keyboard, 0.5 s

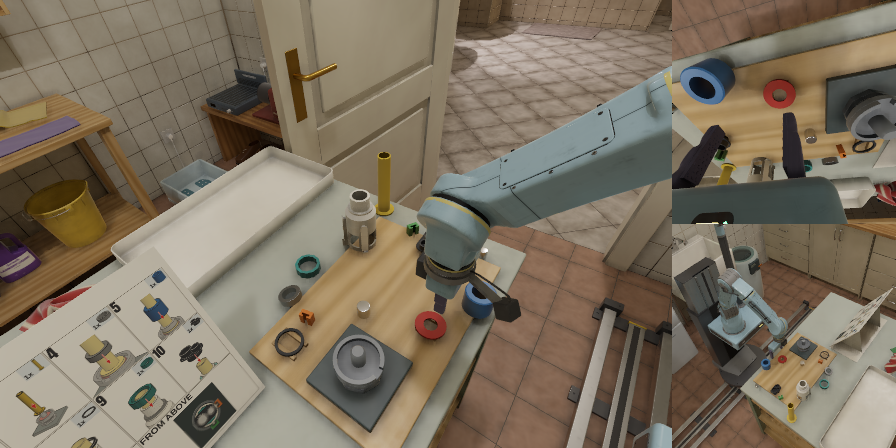R 125 486 323, 0 100 0, -61 0 -79, 72. Camera 603, -6 68 73, 100 9 0

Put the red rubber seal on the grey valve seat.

> a21 f36 s6
